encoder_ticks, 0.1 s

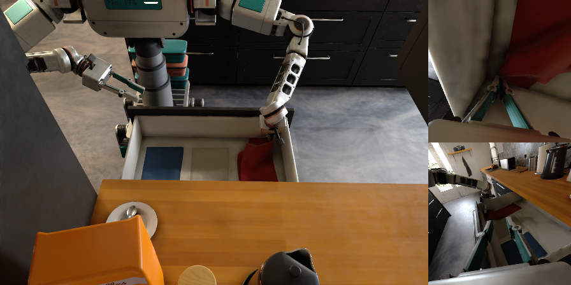R joints 61 46 -70 134 -129 39 3, 431 31 1035, 23 90 -36, 97 -26 -2, 36. L joints 64 72 -88 95 113 -106 -120, 386 557 751, -33 14 -94, 0 -99 -15, 2. Torso joints 286. Camera 1275 317 1791, -63 -1 -77, -1 100 0
2743,2570,1246,3570,577,2495,2085,36,2775,2866,1044,3130,3332,847,683,2,286

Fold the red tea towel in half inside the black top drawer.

2743,2570,1246,3570,578,2495,2085,36,2768,2865,1044,3132,3321,862,680,4,286
